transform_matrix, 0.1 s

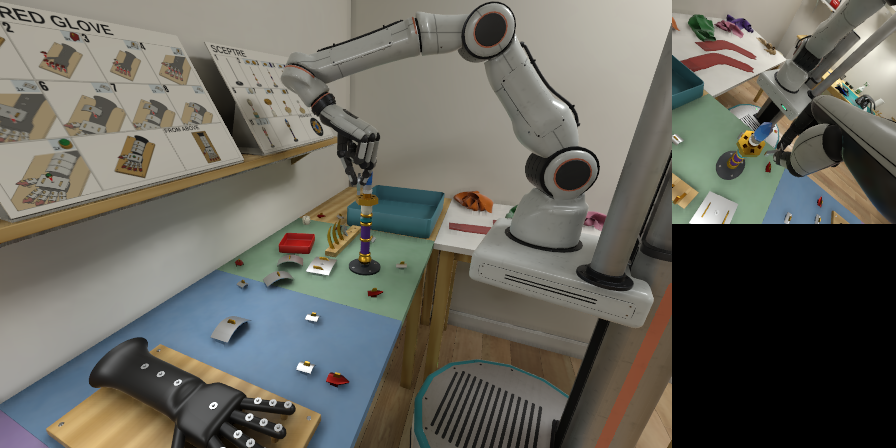R 491 207 1077, -3 -2 -100, -94 -35 3, 0, tips 21 55 176, 23 78 178, 9 65 89, -15 61 79, -31 60 72. Base. Camera 46 914 1281, 55 -75 -37, -81 -59 0
matrix: 0.353 -0.935 -0.028 0.491 -0.936 -0.352 -0.024 0.207 0.013 0.034 -0.999 1.077; gripper: 0.000; thumb: 0.021 0.055 0.176; index: 0.023 0.078 0.178; middle: 0.009 0.065 0.089; ring: -0.015 0.061 0.079; little: -0.031 0.060 0.072
base: 0.000 0.000 0.000

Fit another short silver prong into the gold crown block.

matrix: 0.253 -0.966 -0.057 0.480 -0.967 -0.253 -0.012 0.200 -0.003 0.058 -0.998 1.070; thumb: 0.024 0.079 0.167; index: 0.027 0.054 0.168; middle: 0.009 0.064 0.089; ring: -0.015 0.062 0.079
